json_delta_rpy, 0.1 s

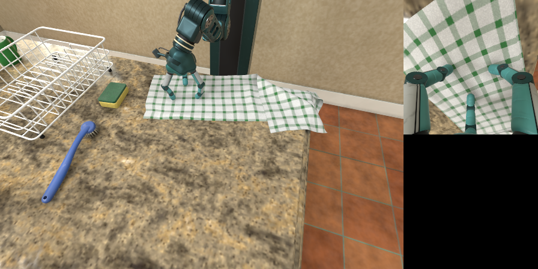R 480 -19 16, 0 1 -100, -79 62 1, 78, tips 0 -47 152, 41 24 152, -42 24 152. Camera 988 247 498, -57 -24 -79, -34 94 -4

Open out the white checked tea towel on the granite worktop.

{"arm": {"position": {"x": 3.3, "y": -9.4, "z": -0.1}, "grip": 0.52}}
